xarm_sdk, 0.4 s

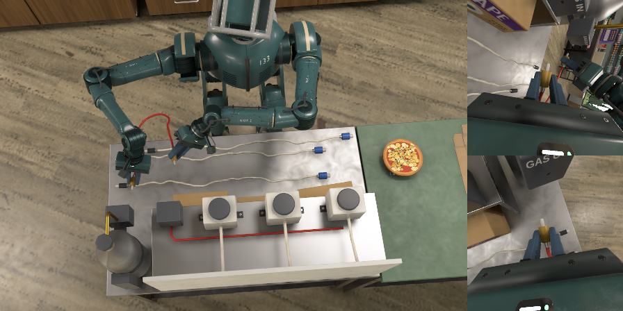R 471 -436 209, 35 -22 -91, -18 -97 16, 18. L 405 -284 238, 38 -71 -60, 5 -63 78, 18. Base. Camera 1005 -98 1804, -35 1 -94, 10 100 -2
right.set_servo_cartesian([471.0, -436.5, 208.5, 170.0, -22.0, -6.9])
right.set_gripper_position(142)
left.set_servo_cartesian([405.2, -283.9, 238.0, 127.5, -11.6, 19.6])
left.set_gripper_position(142)
base.move(0.0, 0.0, 0.0)

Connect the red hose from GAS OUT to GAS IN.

right.set_servo_cartesian([490.3, -461.5, 211.9, 169.2, -21.6, 0.7])
right.set_gripper_position(1)
left.set_servo_cartesian([483.4, -308.7, 229.2, 125.1, -12.6, 17.0])
left.set_gripper_position(3)
base.move(-0.2, -0.2, 0.0)
